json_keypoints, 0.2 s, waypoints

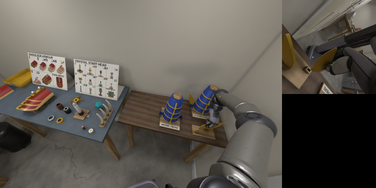R 330 -509 135, 8 15 -99, -88 47 0, 0, tips 13 33 104, 20 45 105, 5 45 105, -8 36 47. Base. Head -15 46. Camera 128 -24 746, 67 -18 -72, -26 -97 0
{"arm": {"points": [320.6, -527.2, 253.1, 338.8, -513.5, 134.9, 321.2, -504.0, 134.9], "thumb": [12.5, 32.8, 104.1], "index": [20.3, 44.8, 105.0], "middle": [5.3, 44.8, 105.3], "ring": [-8.4, 36.1, 46.6]}, "base": [0.0, 0.0, 0.000], "head": [-0.262, 0.802]}

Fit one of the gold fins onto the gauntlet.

{"arm": {"points": [323.2, -526.3, 260.3, 340.0, -510.8, 142.1, 321.0, -503.0, 142.2], "thumb": [19.0, 71.9, 77.6], "index": [14.9, 24.6, 93.7], "middle": [3.6, 24.5, 91.6], "ring": [-8.4, 35.6, 46.9]}, "base": [-0.3, -0.6, 0.000]}
